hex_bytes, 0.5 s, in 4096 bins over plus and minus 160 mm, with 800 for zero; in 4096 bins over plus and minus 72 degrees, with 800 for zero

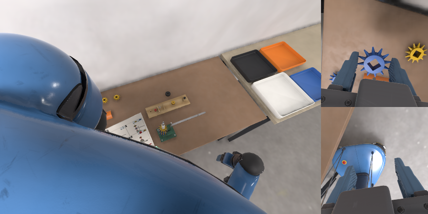R 329 750 72, 6 99 11, 88 0 -47, 70. L -538 868 494, -4 100 7, 90 1 44, 56. Base. Camera 1746, 0 89 45, 100 0 0

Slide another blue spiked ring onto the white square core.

7FF7FF7FB8008008004297C889E7837F880C81D77E800800800
